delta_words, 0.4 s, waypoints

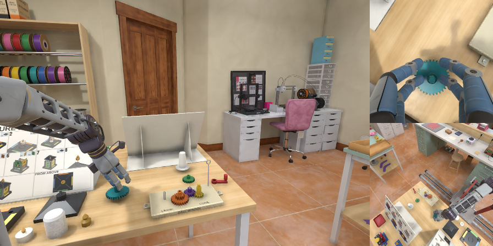R -254 369 623, 27 91 30, 74 0 -67, 27, tips 18 -22 147, 18 22 147, -18 22 147, -18 -22 146. Camera 424, 0 22 97, 100 2 0

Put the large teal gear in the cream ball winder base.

R left 1 down 9 tipaway 0 close 9t500506500i500495500m500495500r500504500
